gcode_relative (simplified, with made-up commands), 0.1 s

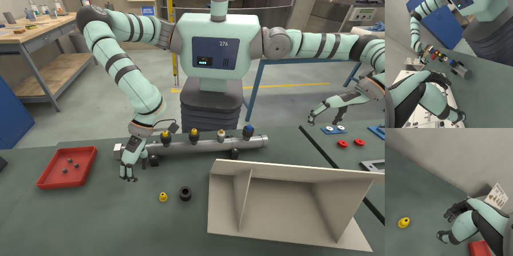R 598 -157 109, 0 -1 -100, 93 -36 0, 30, tips 12 18 104, 20 60 105, 5 61 105. L 368 374 190, 0 -1 -100, -17 99 -1, 60, tips 12 -3 105, 20 -76 105, 6 -76 105. Base. Camera 860 45 528, -75 -13 -65, -18 98 0

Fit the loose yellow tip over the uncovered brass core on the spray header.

T1 G91 G1 X3.0 Y16.9 Z-11.5 A0.0 B0.0 C0.0 S29.3
